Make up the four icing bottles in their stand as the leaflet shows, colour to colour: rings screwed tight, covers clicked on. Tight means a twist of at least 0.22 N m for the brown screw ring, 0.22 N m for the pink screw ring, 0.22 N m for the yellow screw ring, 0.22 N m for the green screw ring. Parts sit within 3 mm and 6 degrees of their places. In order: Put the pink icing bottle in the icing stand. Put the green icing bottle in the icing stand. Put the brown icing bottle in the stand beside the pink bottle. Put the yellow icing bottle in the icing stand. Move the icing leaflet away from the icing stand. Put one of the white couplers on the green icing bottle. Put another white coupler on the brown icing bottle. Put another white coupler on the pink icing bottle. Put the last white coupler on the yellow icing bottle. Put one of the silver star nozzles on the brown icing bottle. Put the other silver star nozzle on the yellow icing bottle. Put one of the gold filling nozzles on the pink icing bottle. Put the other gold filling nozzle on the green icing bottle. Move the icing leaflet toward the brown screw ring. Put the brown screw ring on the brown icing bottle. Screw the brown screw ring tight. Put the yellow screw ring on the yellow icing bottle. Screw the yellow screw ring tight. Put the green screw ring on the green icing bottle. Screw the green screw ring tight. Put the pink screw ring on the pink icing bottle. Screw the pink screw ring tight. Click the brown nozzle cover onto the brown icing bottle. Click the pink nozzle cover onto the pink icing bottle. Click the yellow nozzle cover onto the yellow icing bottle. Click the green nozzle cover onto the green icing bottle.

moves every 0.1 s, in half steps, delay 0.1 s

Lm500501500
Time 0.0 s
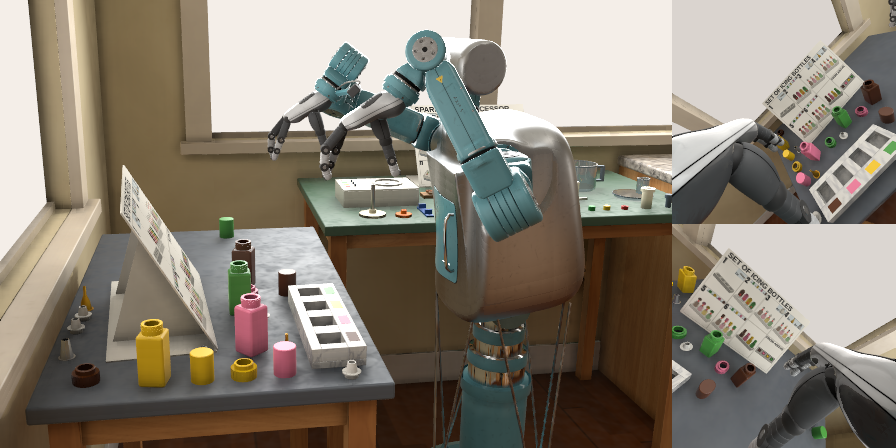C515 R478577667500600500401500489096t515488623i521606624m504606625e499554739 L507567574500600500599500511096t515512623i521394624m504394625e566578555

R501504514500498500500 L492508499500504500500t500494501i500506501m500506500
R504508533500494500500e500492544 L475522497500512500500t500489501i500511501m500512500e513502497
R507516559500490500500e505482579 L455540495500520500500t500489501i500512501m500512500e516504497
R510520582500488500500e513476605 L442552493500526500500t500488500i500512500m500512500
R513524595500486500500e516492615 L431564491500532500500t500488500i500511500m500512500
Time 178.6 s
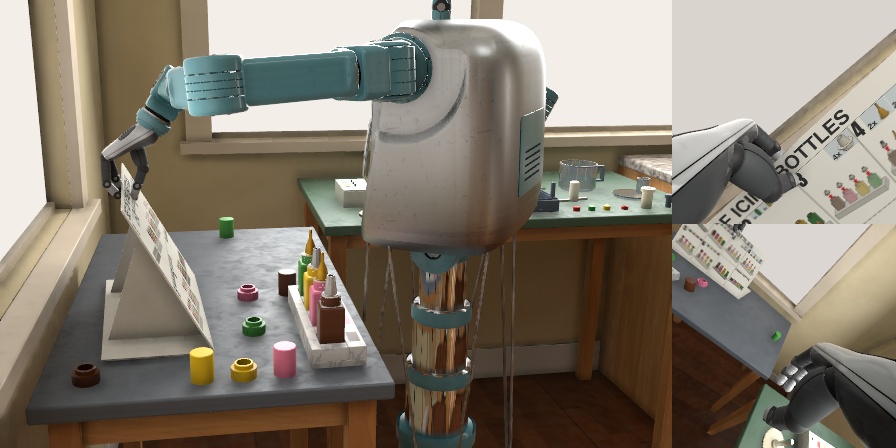C515 R539579766499600500400499496035t516522624i521572626m504572625e622556739 L397587609506600502596494526000t515464623i521450625m503450622e450529548

Lt502477491m502508495
Lt501483495i499511496m501506497
L500504500498502510500t500495499i500503499m500502499
L500506500496504514500t500500499i500500499m499499500
Lt500500499i500499500m499498500
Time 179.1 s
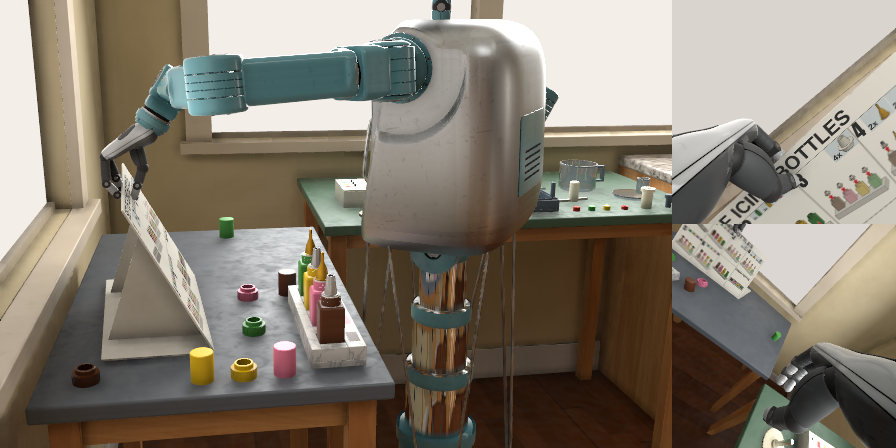C515 R539579766499600500400499496035t516522624i521572626m504572625e622556739 L397587609501600501597498525004t515468624i521447626m504451622e451530548

L500506500498504504500t500499499i499500499m499497500
L500504500t500499499i500500499m499497500
L503496500t501503500i500493499m499492501
L503478500t501509500i500482498m500486502
L500458500t501516501i500473495m501485502
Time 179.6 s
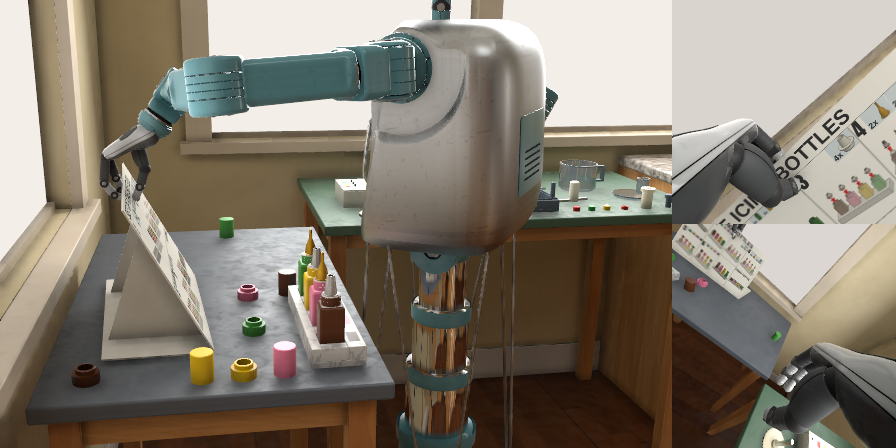C515 R538579766499600500400499496035t516522624i521572626m504572625e622556739 L397586609500600500597500523013t515472623i521444626m503444623e451529547

L500446500t500518501i500471495m501483502
L498446494500502500500t500512501i500485500m501486501
L491456479500506500500t500504500i500496502m501485500
L482468458500510500500t500499500i500503503m500492500
L470480434500514500500m500497500
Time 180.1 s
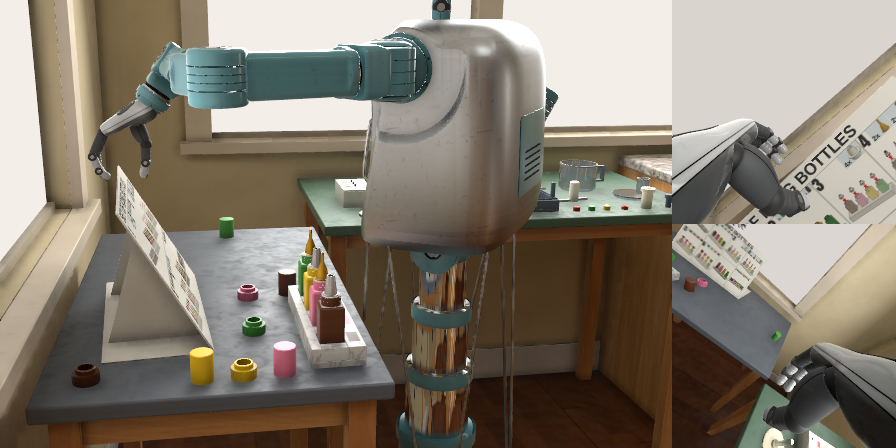C515 R539579766499600500400499496035t516522624i521572626m504572625e622556739 L396574606500600500598500520057t515489624i521416624m504418625e453526543

L462488418500516500500m500501500
L462496412500516500500
L468504413500516500500
L474512413500516500500
L482520414500514500500
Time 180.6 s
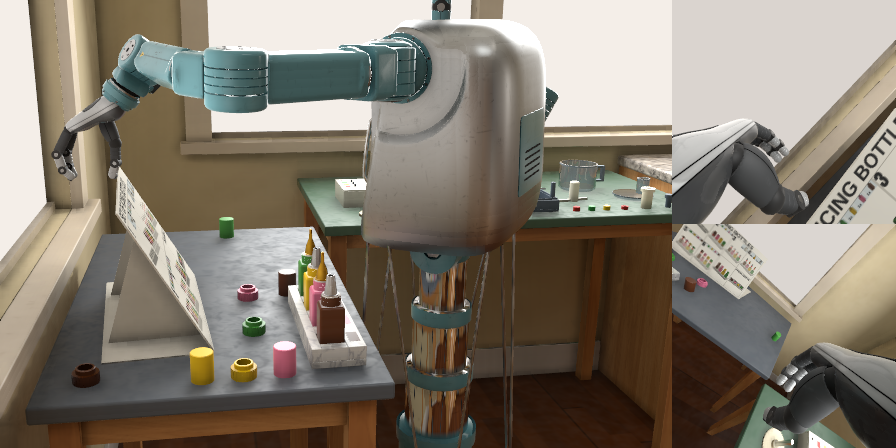C515 R539579766499600500400499496035t516522624i521572626m504572625e622556739 L387572584500600500600500505055t515488624i521418625m504418625e463526531

L493526415500514500500
L503534415500516500500
L512542413500516500500
L519550415500516500500
L524556419500518500500
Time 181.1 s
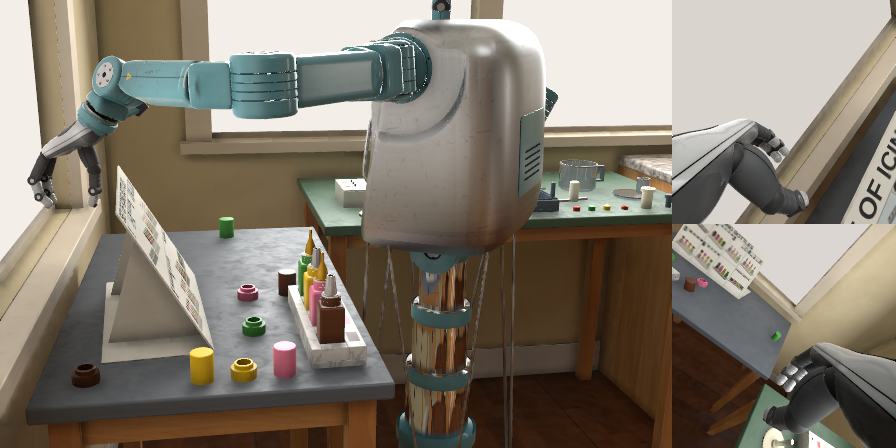C515 R539579766499600500400499496035t516522624i521572626m504572625e622556739 L387581561500600500600500491055t515488624i521418625m504418625e475527521

L525560426500518500500
L524564437500516500500
L520568448500514500500
L517576458500514500500
L515582465500516500500
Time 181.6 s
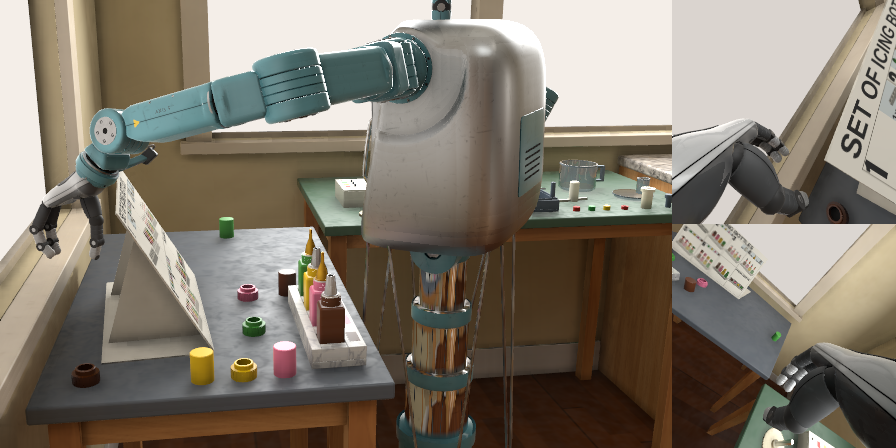C515 R539579766499600500400499496035t516522624i521572626m504572625e622556739 L393598543500600500597500476055t515488624i521418625m504418625e481527517

L511586473500516500500
L508590481500516500500
L506592488500516500500
L502590493498516501500
L500580497498514501500
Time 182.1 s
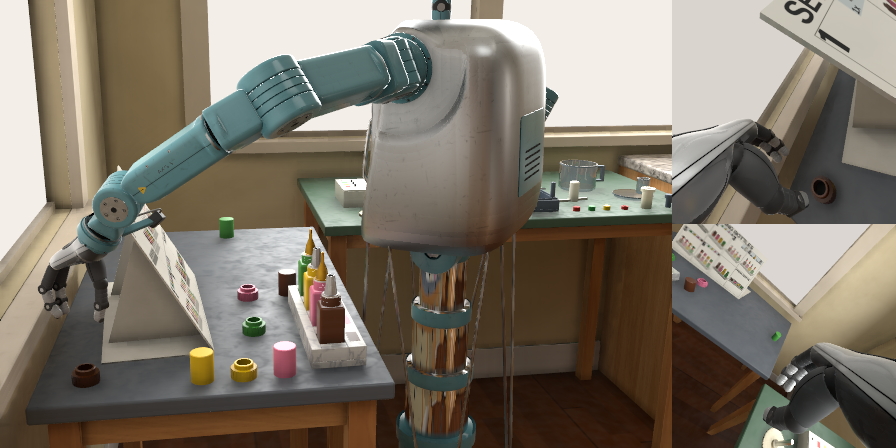C515 R539579766499600500400499496035t516522624i521572626m504572625e622556739 L395622538500600500592500462055t515488624i521418625m504418625e473534522

L500566500500512500500
L500548500500508500500
L500532500
L501516502500502500500
hold
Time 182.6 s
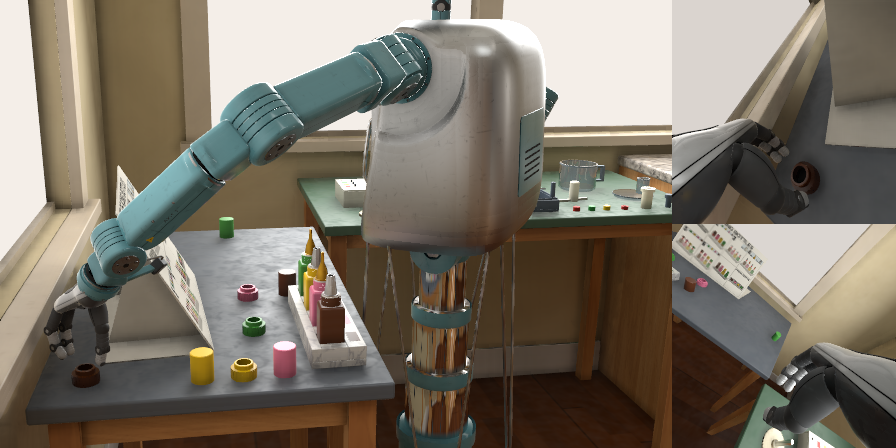C515 R539579766499600500400499496035t516522624i521572626m504572625e622556739 L395637537500600500589499455055t515488624i521418625m504418625e469542527

hold
L498504501
L498516504501502502500
L498530507e499532511
L497530505e500534513
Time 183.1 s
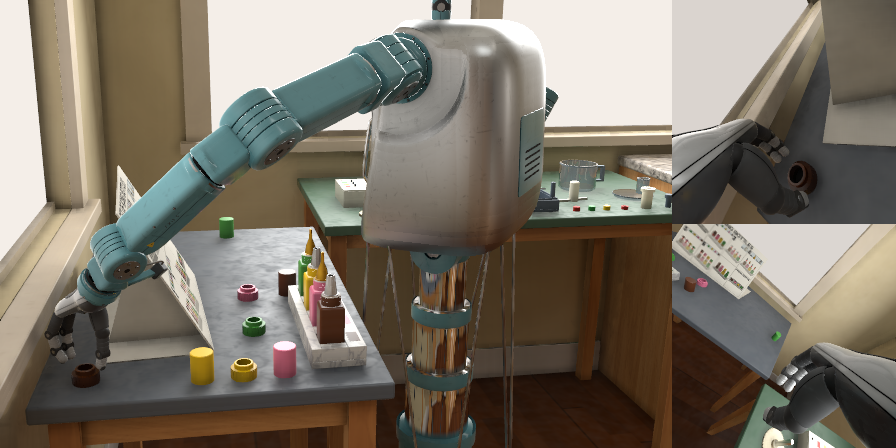C515 R539579766499600500400499496035t516522624i521572626m504572625e622556739 L395639538500600500589500454055t515488624i521418625m504418625e469546528

L498526501
L500514500
L500504500498500501500
hold
hold
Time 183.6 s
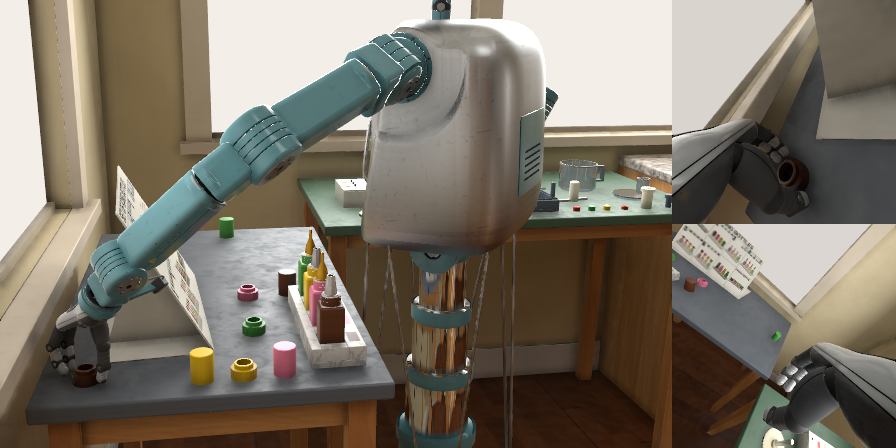C515 R539579766499600500400499496035t516522624i521572626m504572625e622556739 L395643538499600500589500454055t515488624i521418625m504418625e469549530

L500502500t500497500i500503500m500502500
L500504500t500495500i500505500m500505500
Li500505500
L500502500t500496500i500505500m500505500
L500504500t500496500i500505500m500505500e504510499
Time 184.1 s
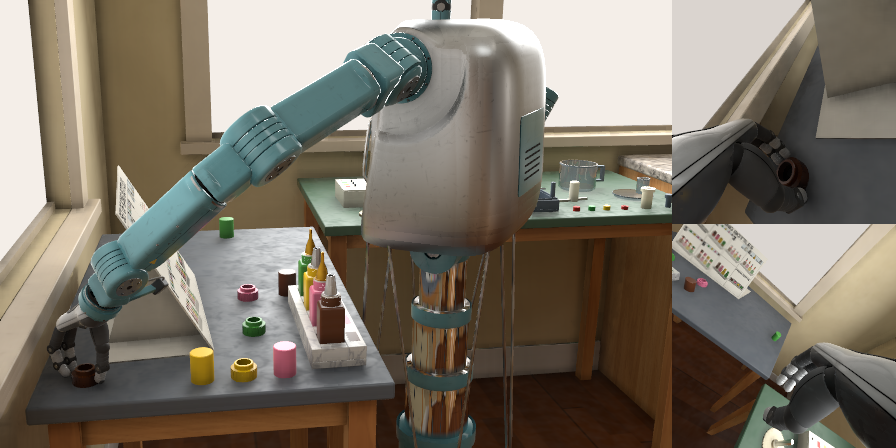C515 R539579766499600500400499496035t516522624i521572626m504572625e622556739 L395644538499600500589500454045t515483624i521424625m504423625e469550530

Lt500496500i500505500m500504500e504512499
Lt500496500i500505500m500504500
Lt500501500i500499500m500504500
Li500499500m500504500
Lt500495499i500504499m500501500
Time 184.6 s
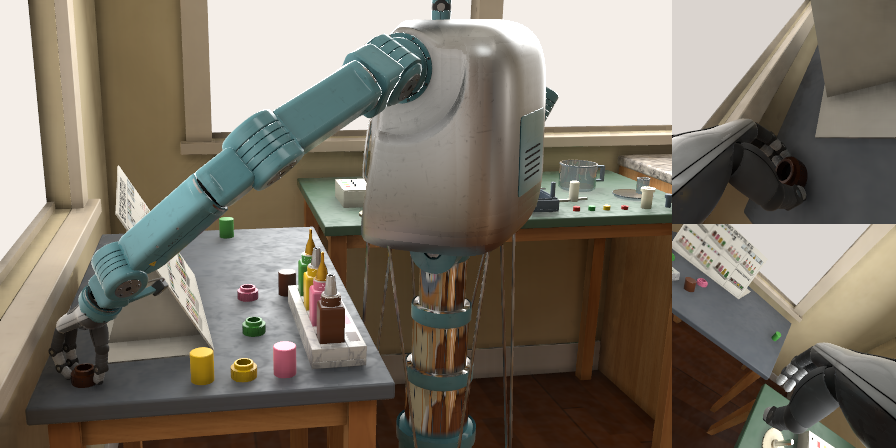C515 R539579766499600500400499496035t516522624i521572626m504572625e622556739 L395644538499600500589500454040t515483625i521427625m504429625e470551530

L500498500t501484497i500510498m500502499
L500480500
L502458499500502500500t501484497i500510498m500504499
L502432499500504500500t501483496i499512497m500506498
L500412500500506500500t501481496i499513497
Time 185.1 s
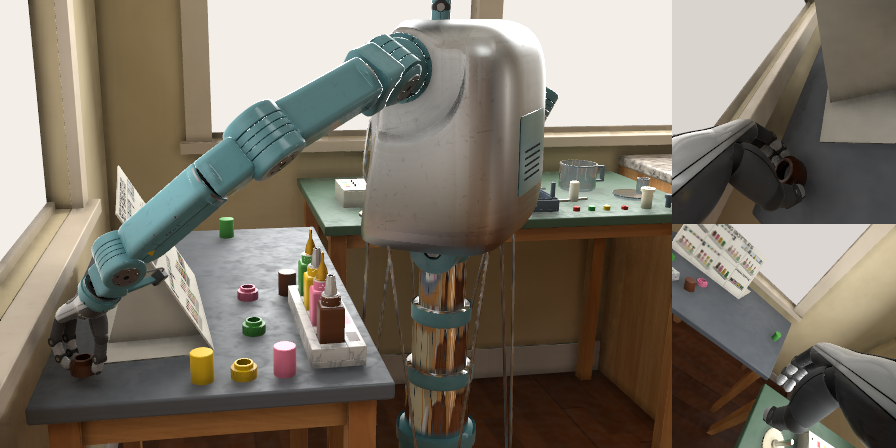C515 R539579766499600500400499496035t516522624i521572626m504572625e622556739 L395633538499600499588501452035t515479624i521429625m504429625e471544526

L500400500502508499500t502480495i499514497m500506498
L500396500502508499500t502477494i499516496m501507498
L500392500502508499500t502474493i499517496m501508498
L501392502502508499500
L501394502500508500500i499518495
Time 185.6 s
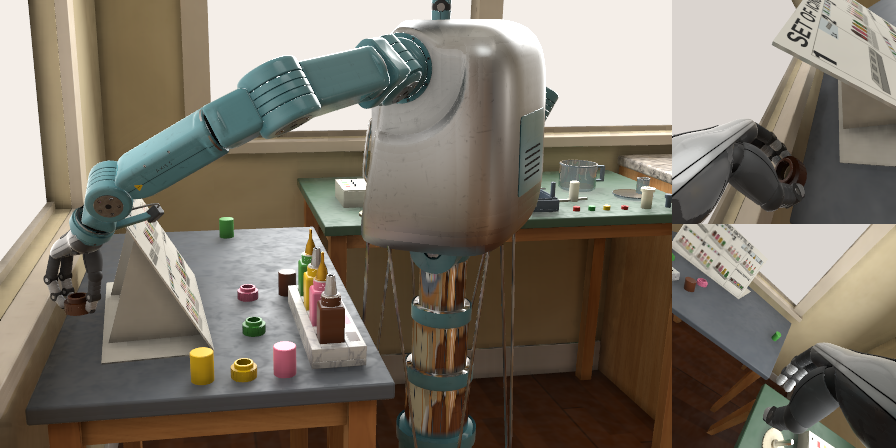C515 R539579766499600500400499496035t516522624i521572626m504572625e622556739 L395608538499600500584500446035t515479624i521429625m504429625e478528519

L503394503500510500500
L509396505502510499500
L516402507502508499500
L526416513500506500500
L536432519500506500500
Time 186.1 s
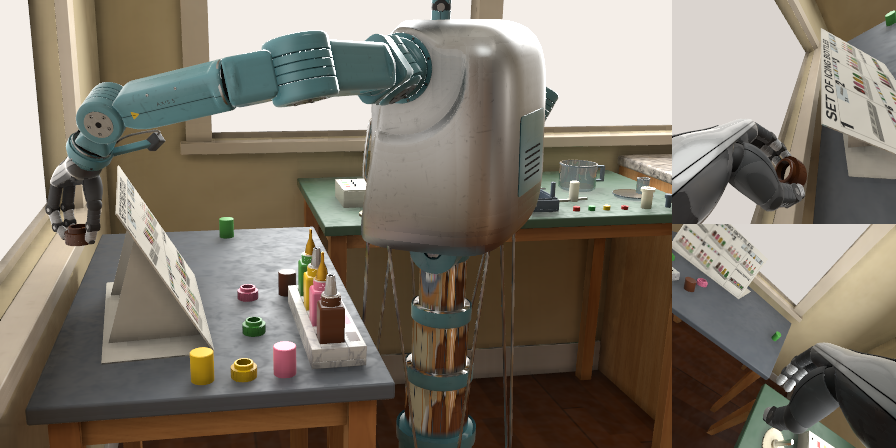C515 R539579766499600500400499496035t516522625i521572626m504572625e622556739 L398581540499600500580500440035t515479624i521429625m504429625e486519515

L547450526502506499500
L556466532502506499500
L561484538502506499500
L565498545502506499500
L558508553500508500500
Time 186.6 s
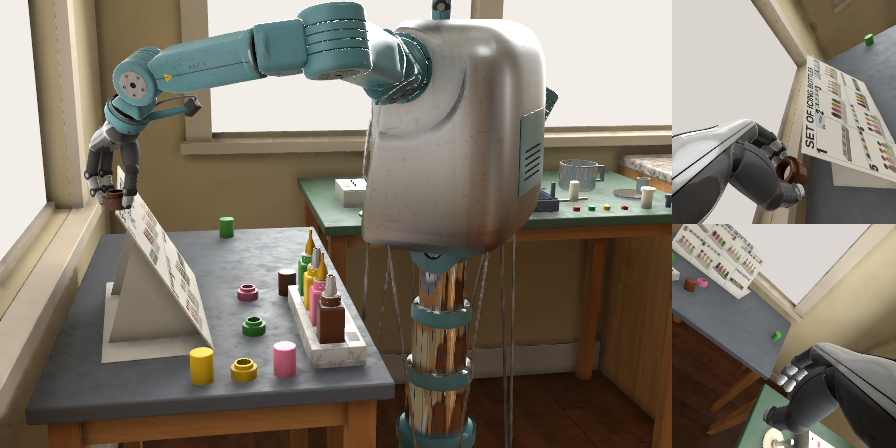C515 R539579766499600500400499496035t516522624i521572626m504572625e622556739 L414573549499600500577501436035t515479624i521429625m504429625e498510512

L548514562499508498500
L535522575500506497500
L524528584502506499500
L512532591502508499500
L501536597500510500500
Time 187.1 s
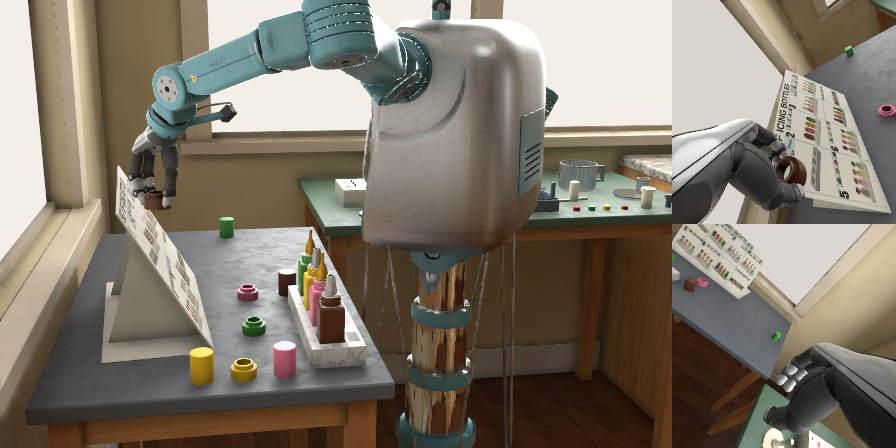C515 R539579766499600500400499496035t516522624i521572626m504572625e622556739 L422580572500600500571499430035t515479624i521429625m504429625e494509513

L492538602500510500500
L488538600501508502500
L485540599503508500500
L487540598500508500500
L486544594500508500500
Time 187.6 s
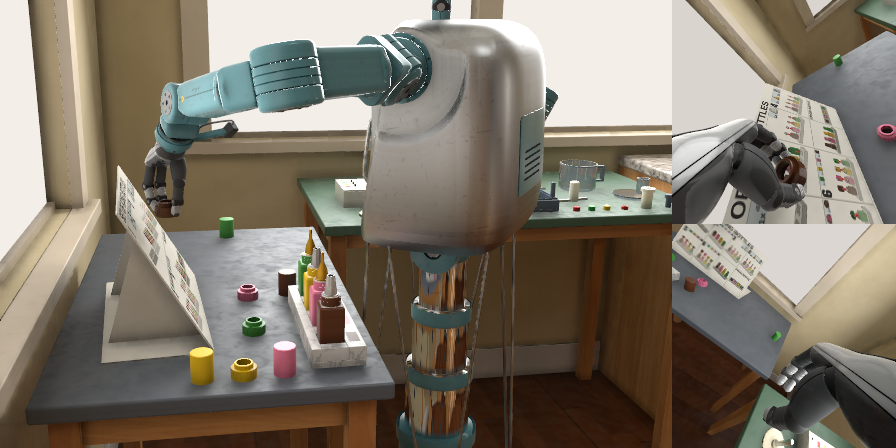C515 R539579766500600500400500496035t516522624i521572626m504572625e622556739 L420590597501600500566499425035t515479624i521429625m504429625e475529520

L486546588501508502500
L491550574501506502500
L494550556500506500500
L496546534
L498538517500504503500
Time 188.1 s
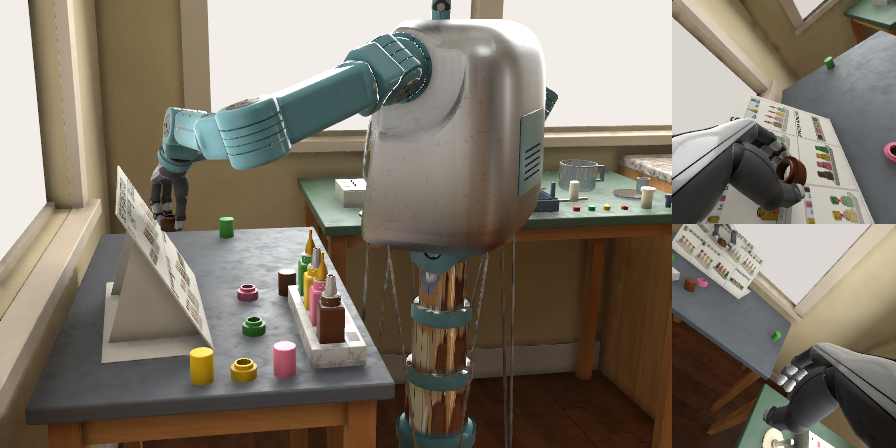C515 R538579766500600500400500496035t516522624i521572626m504572625e622556739 L417603615501600500562500421035t515479624i521429625m504429625e465546532

L501522504
L501506502
L500500500500500500500
hold
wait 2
R500502500e500492500 Le498490501
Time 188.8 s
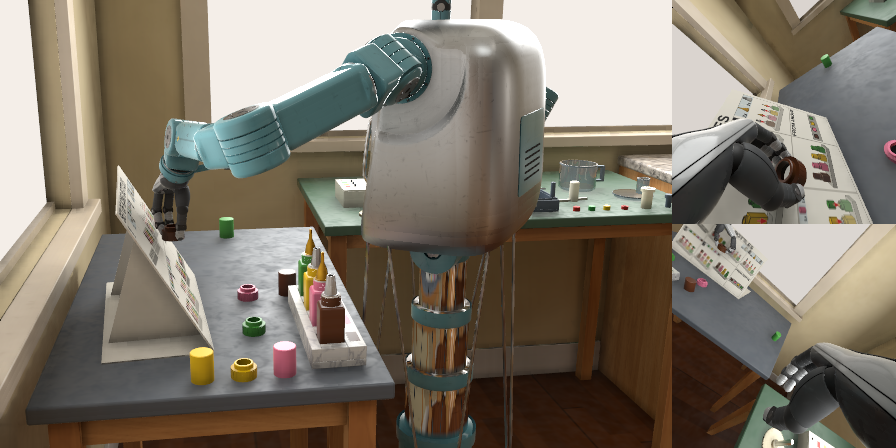C515 R539579766499600500400499496035t516522624i521572626m504572625e622556739 L417606615500600500561500421035t515479624i521429625m504429625e465548533

Re503486497 Le500486503
Re503482495 L499502498e501486504
Re502480493 Le502486506
Re504476492 Le503482507
Re504472492 Le503480507
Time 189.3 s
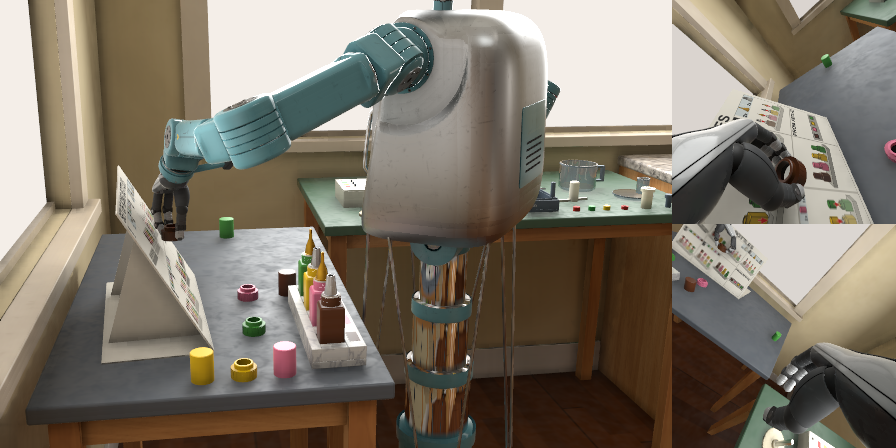C515 R538579766500600500400500496035t516522624i521572626m504572625e623551738 L417606615500600500561500421035t515479624i521429625m504429625e466544534

R500502500500500500500e504470492 L501502502e503480507
Re504470492 Le503480507
Re502472493 Le505480509
Re501472492 Le505480509
Re501470492 L500500500e503478510
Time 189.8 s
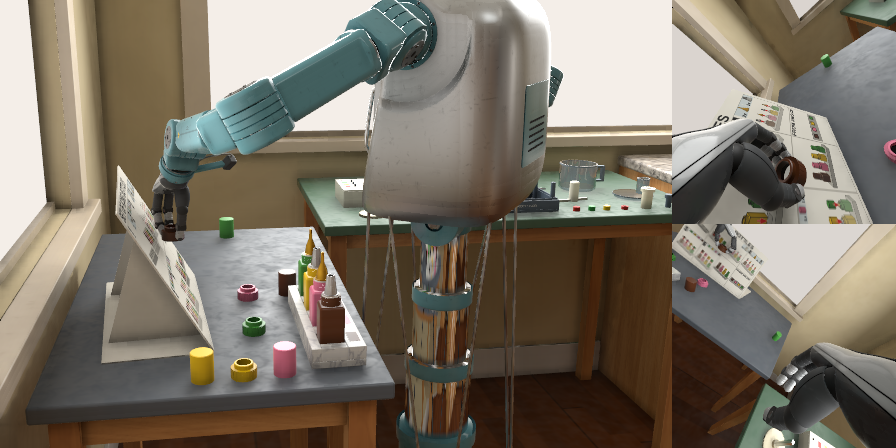C515 R538580766500600500400500496035t516522624i521572626m504572625e623543736 L417606615500600500561500421035t515479624i521429625m504429625e467538536

Re502468493 Le503476510
Re501470494 Le503478510
Re499472493 L500500500e503480510
R500498500e498474494 Le503480510
Re499478496 L500498500e503484507
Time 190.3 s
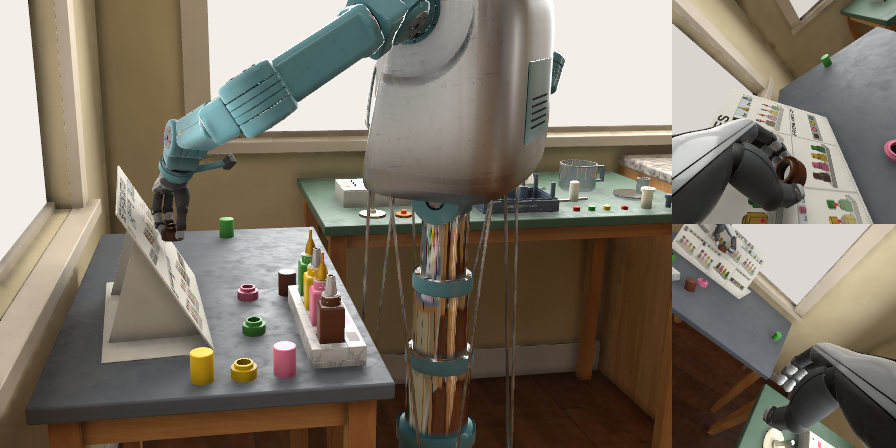C515 R538580766500600500400500496035t516522624i521572626m504572625e623535734 L417606615500600500561500421035t515479624i521429625m504429625e467532539

Re497484497 Le502488506
hold
Re499492498 Le501494502
hold
hold
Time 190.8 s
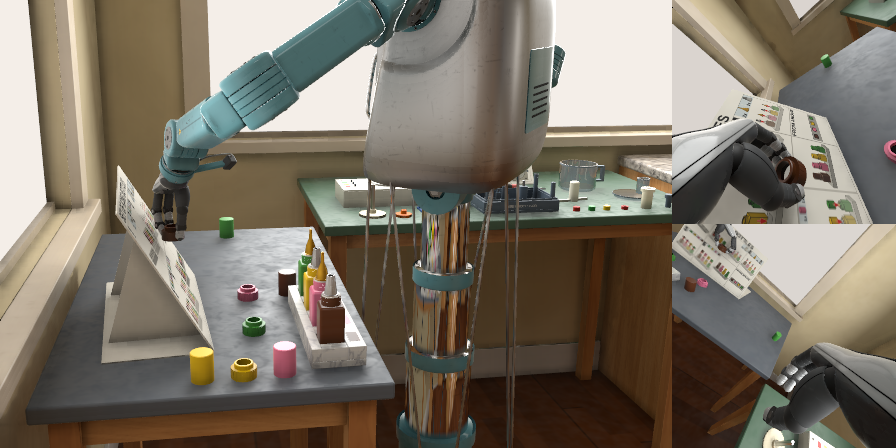C515 R538580766500600500400500496035t516522624i521572626m504572625e623533733 L417606615500600500561500421035t515479624i521429625m504429625e468530540

hold
hold
R500498500 B500499502
B501494512
B502488526
B503481540
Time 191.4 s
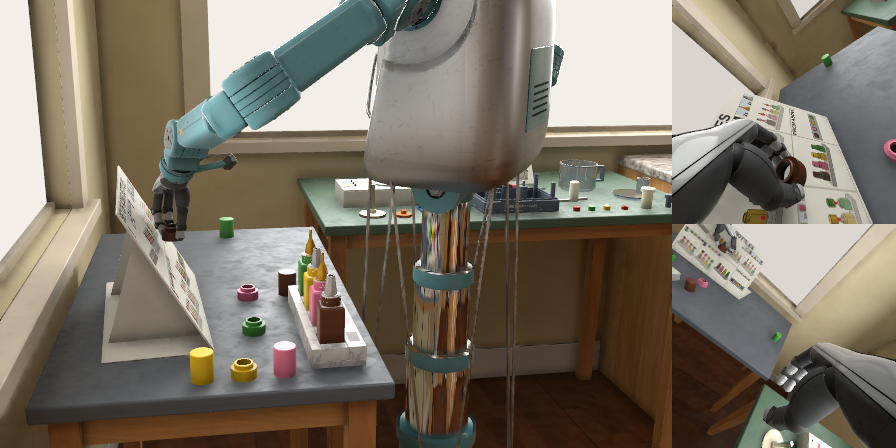C515 R535579767500600500400500493035t516522624i521572626m504572625e620533738 L418606613500600500563500422035t515479624i521429625m504429625e472530539

B505475552
B506470562
B506468567
B506467569
Lt503474493m500509497 B506468567
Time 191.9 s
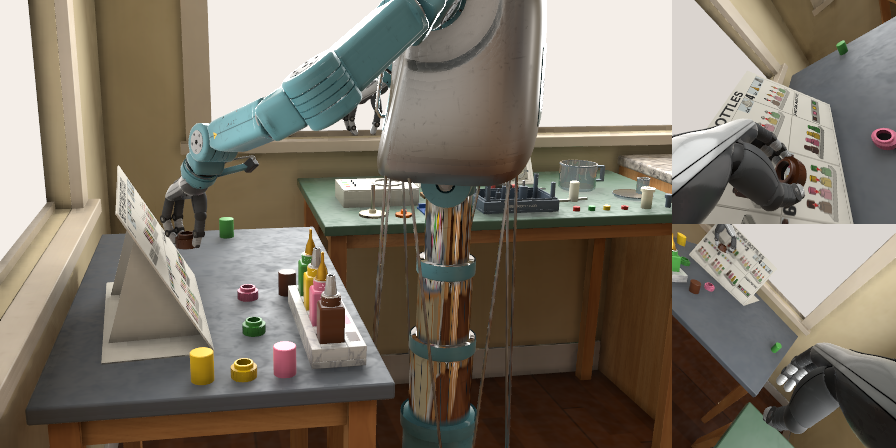C515 R510579775500600500404500471035t516522624i521572626m504572625e597533768 L429606599500600500579500438033t515478624i521431625m504429625e501530539

L500500500t503473492i500517495m500512496 B506471562
B505475554
B504480542
B503487528
B501494514
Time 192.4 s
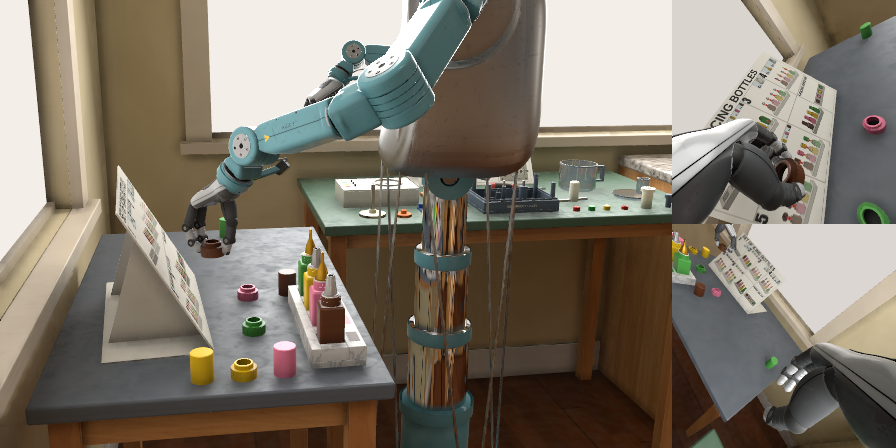C515 R484580778500600499412500452035t516522624i521572626m504572625e574533786 L442606589500600500590500456033t516478624i522431625m503429625e522530543

hold
hold
hold
hold
L501484502
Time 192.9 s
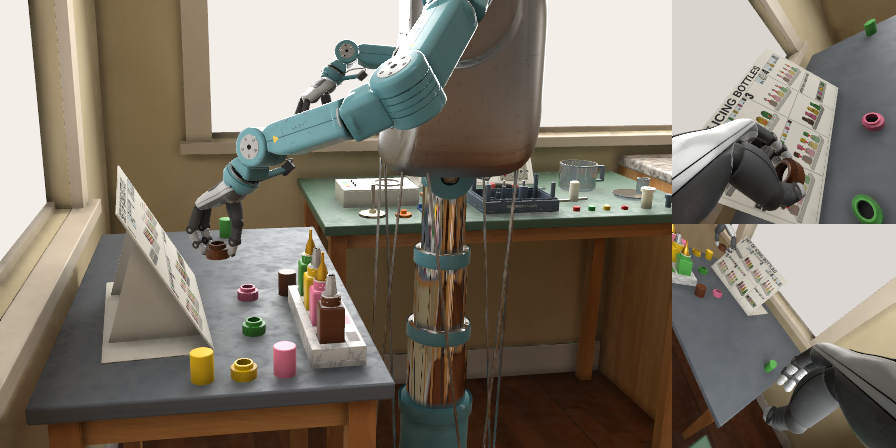C515 R483579777500600500413500451035t516522624i521572626m504572625e573533786 L443606587500600500590500457033t516478624i522431625m503429625e523530543

L506468498
L524466488500498500500
L543474480t501472492m501512496
L566482470500496500500
L584488460500496500500
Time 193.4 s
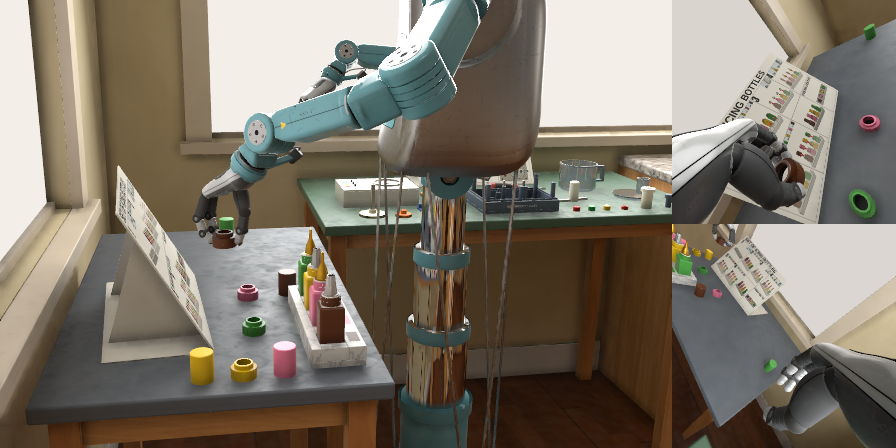C515 R483579777500600500413500451035t516522624i521572626m504572625e573533786 L450599584500600500591500458033t516479624i522431625m504429625e530523537

L593496456502496499500
L596502453502496499500
L596504453500496500500
L594504457500496500500
L585508462502496499500
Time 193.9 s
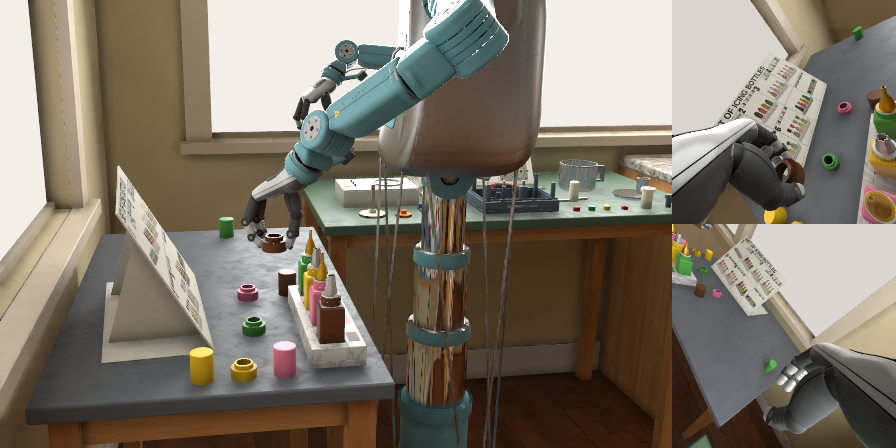C515 R483579777500600499413499451035t516522624i521572626m504572625e573533786 L475599572499600499592501462033t516479624i522432625m504429625e544503529

L575512465502496499500
L564518471499496498500
L552524476
L536532484502498499500
L517540492
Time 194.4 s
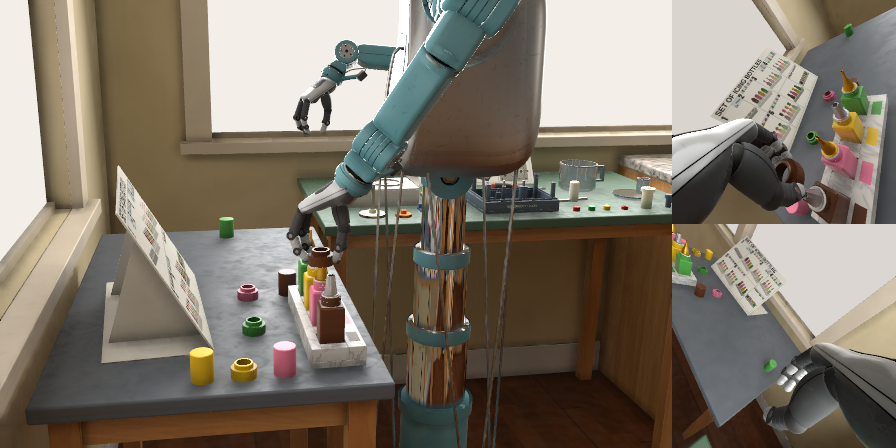C515 R483579777500600500413500451035t516522624i521572626m504572625e573533786 L493603564500600499594500465033t516479624i522432625m504429625e547497529

L503540497
L502530499
L502518499
L500506500
hold
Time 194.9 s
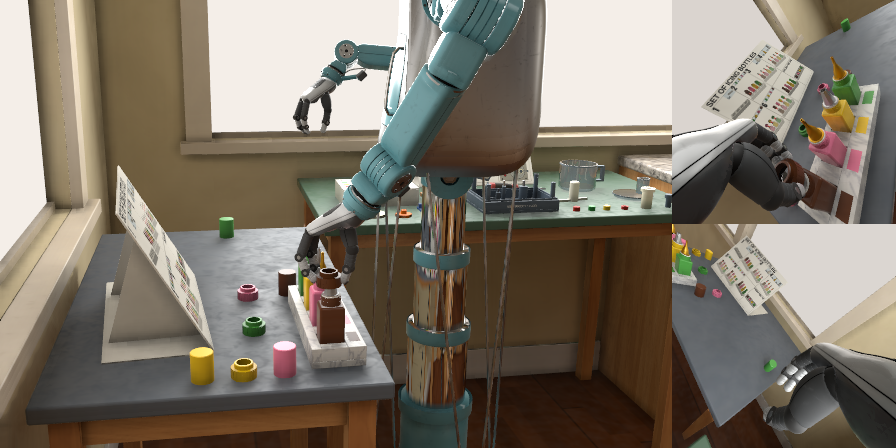C515 R483579777500600500413500451035t516522624i521572626m504572625e573533786 L494611564500600500594500465033t516479624i522432625m504429625e546503529

hold
hold
hold
hold
L504502499
L507504499
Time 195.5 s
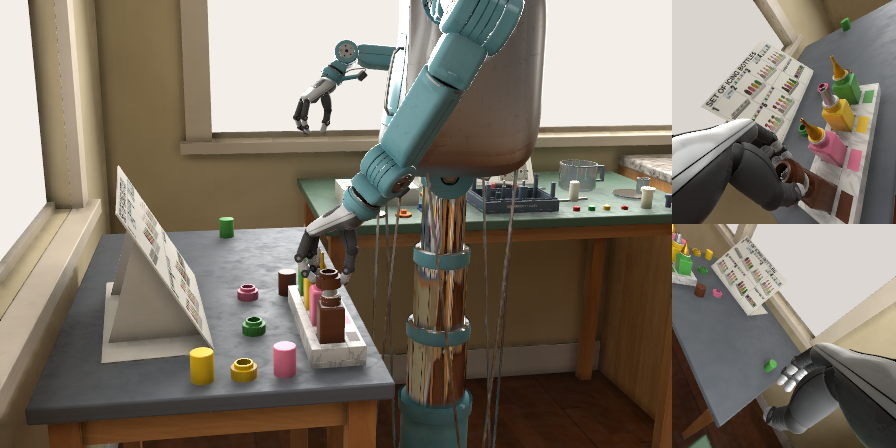C515 R483579777500600500413500451035t516522624i521572626m504572625e573533786 L494611564500600500594500465033t516479624i522432625m504429625e546502529

L506508498
L502510499
L501512502
L501512502t500472492i498516496
L500512500
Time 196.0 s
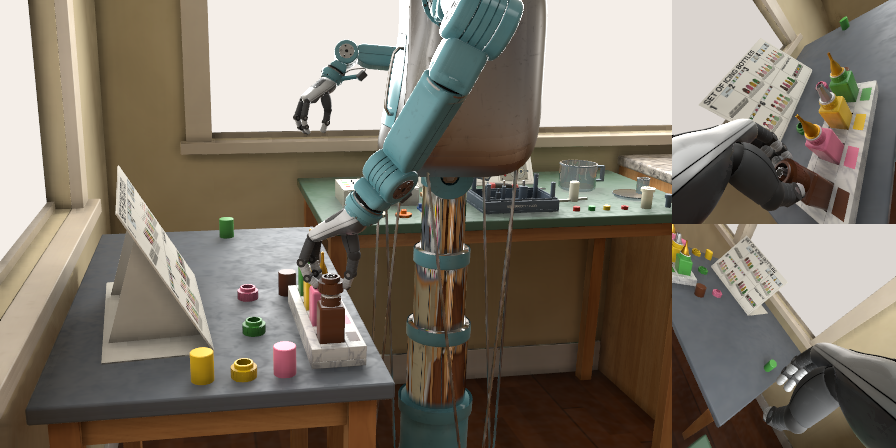C515 R483579777500600500413500451035t516522624i521572626m504572625e573533786 L495614564500600500594500465033t515479624i521432625m504429625e546505530

L500512500
L500510500
L500510500
hold
hold
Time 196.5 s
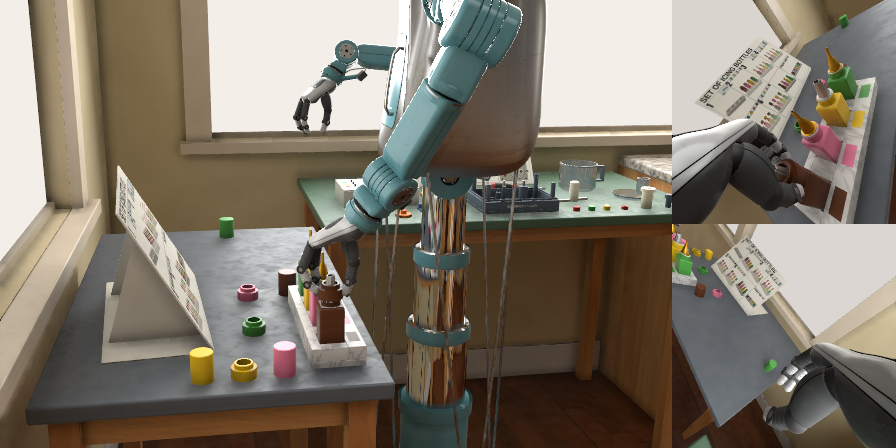C515 R483579777500600500413500451035t516522624i521572626m504572625e573533786 L495616564500600500594500465033t514479624i520432625m503429625e546507530

L499500498
hold
L502500499
hold
hold
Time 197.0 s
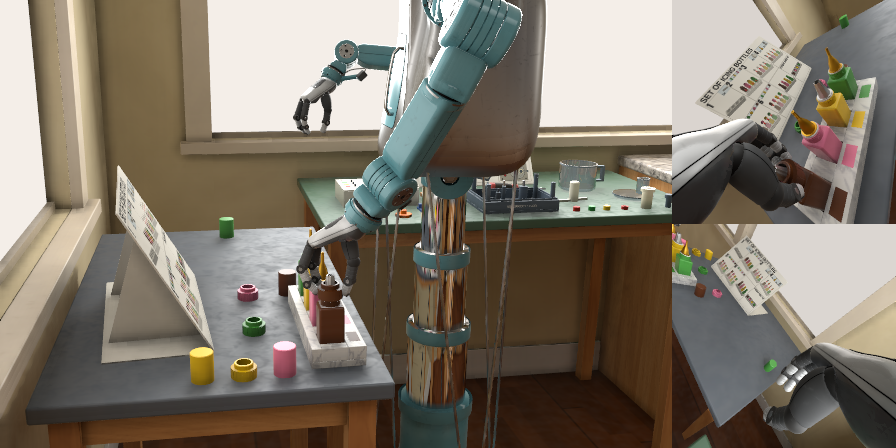C515 R483579777500600500413500451035t516522624i521572626m504572625e573533786 L495616564500600500594500465033t514479624i520432625m503429625e546507530

hold
L500500497
hold
hold
Le511508501
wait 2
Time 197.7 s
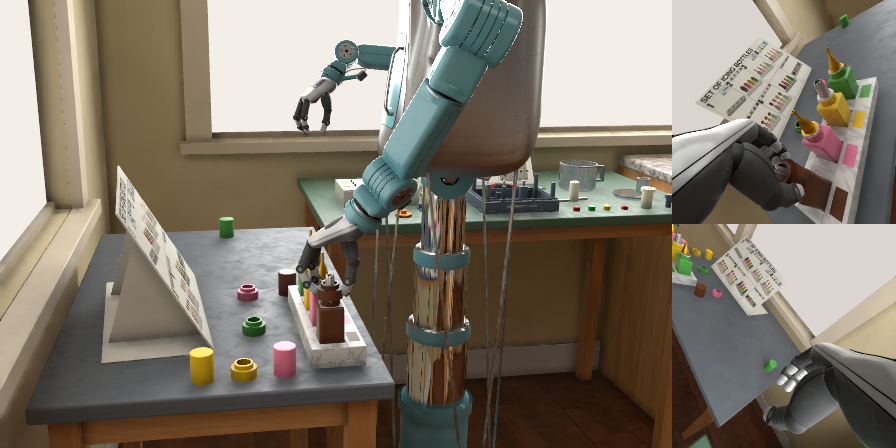C515 R483579777500600500413500451035t516522624i521572626m504572625e573533786 L495616564500600500594500465033t515479624i520432625m503429625e548507530

Le511506501
hold
Le514508501
hold
Le514508501
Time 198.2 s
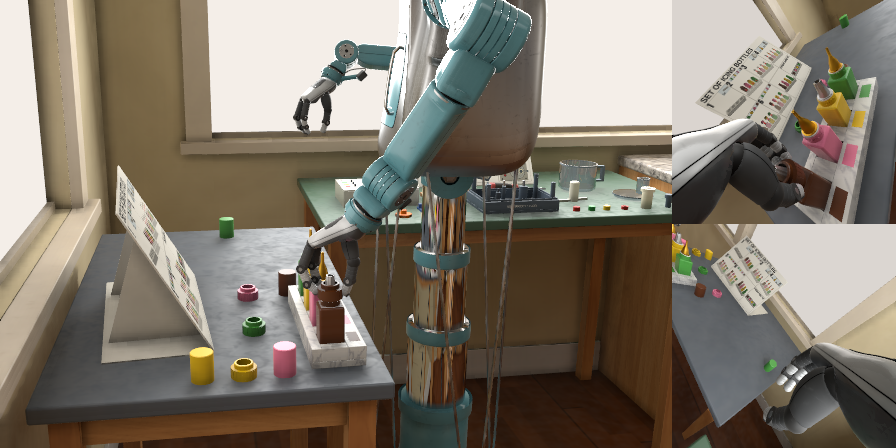C515 R483579777500600500413500451035t516522624i521572626m504572625e573533786 L495616563500600500594500465033t515479624i520432625m503429625e551509530

hold
L502502499500504500500
L502500499498514501500
L503500497499530498500
L502500499499550498500
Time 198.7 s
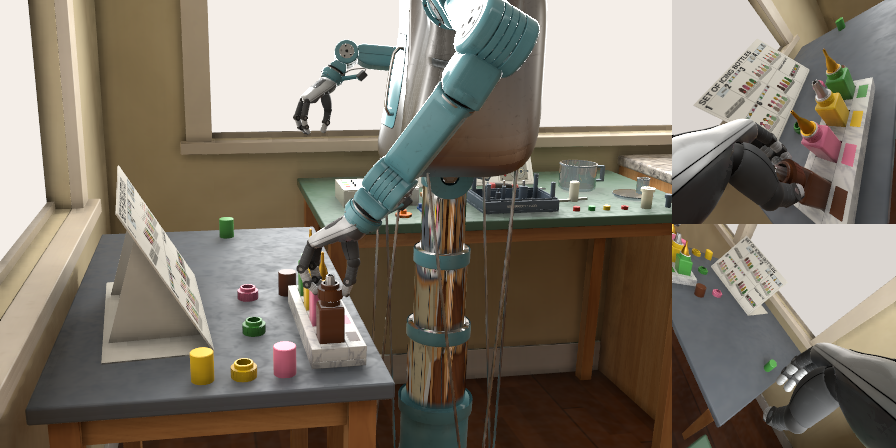C515 R483579777500600500413500451035t516522624i521572626m504572625e573533786 L495616564500600500591500458033t515479624i520432625m503429625e551509530

L500500497500570500500
L503500497500590500500
L505502496500602500500t502472492m502513495
L505502493499606498500
L503502495499608498500
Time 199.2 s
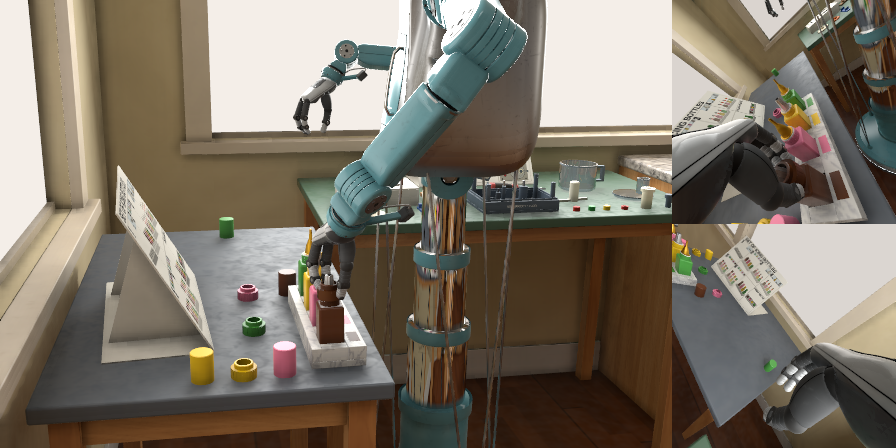C515 R483579777500600500413500451035t516522624i521572626m504572625e573533786 L496616563499600500537501407033t515479624i520432625m504429625e546516532

L501502494499608498500
L499502496499608498500
L499502496499606498500
L497502497499606498500
L497500497497608500500
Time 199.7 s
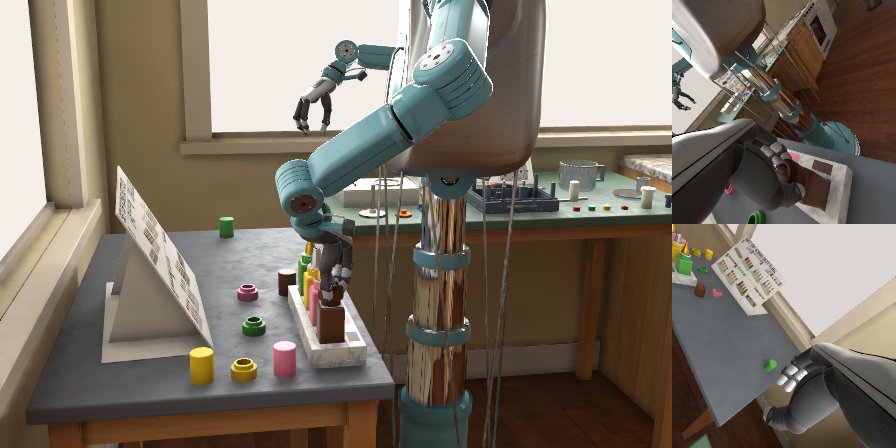C515 R483579777500600500413500451035t516522624i521572626m504572625e573533786 L496616562500600501442500418033t515479624i520432625m505429625e534529539

L496500498497608500500
L494502499499608498500
L494502499499600498500
L496500501497582500500
L497500503498556501500
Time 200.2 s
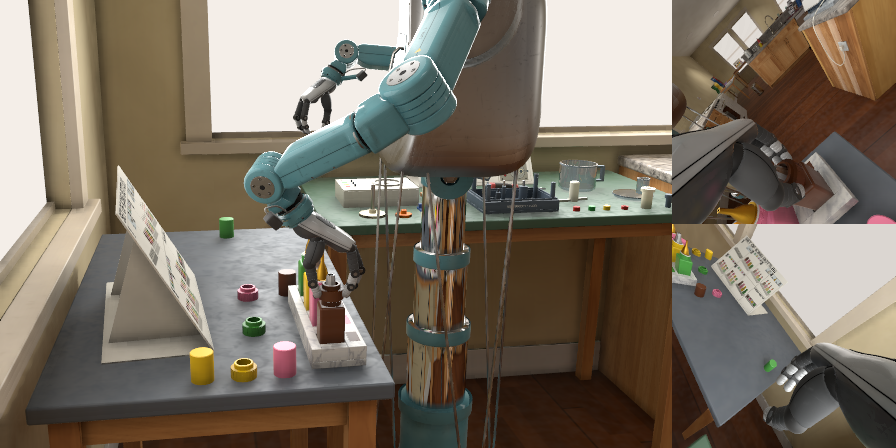C515 R483579777500600500413500451035t516522624i521572626m504572625e573533786 L495616561500600500400500499033t515479624i520432625m505429625e525533544

L498500501500528500500
hold
hold
Lt500476494i500513496m500510497
L500502503501498502500t500490498i500506499m500504499
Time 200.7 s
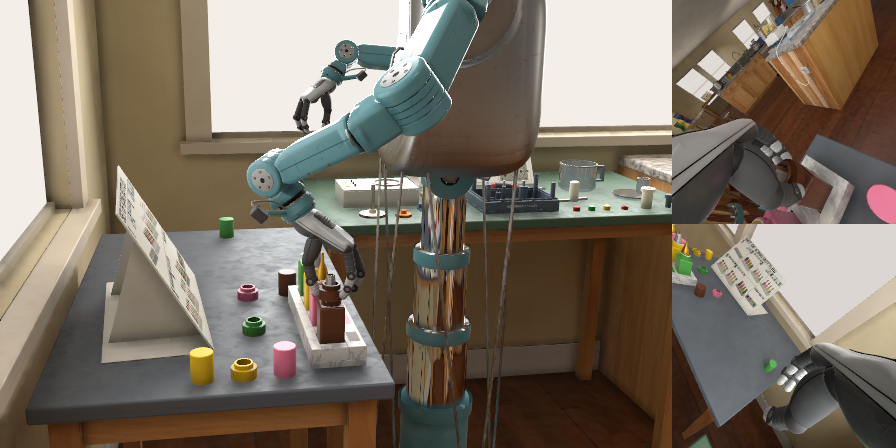C515 R483579777500600500413500451035t516522624i521572626m504572625e573533786 L495616561500600499402500518033t515479624i520432625m505429625e525533544

L500500503501496502500t500501500i500499500m500499500
L501500502500494500500t500501500
L500500500500484500500t500501500i499498500m500498500
L501500502500468500500t500501500i499498500m500498500
L501500502500438500500t500503500i500495500m500496500
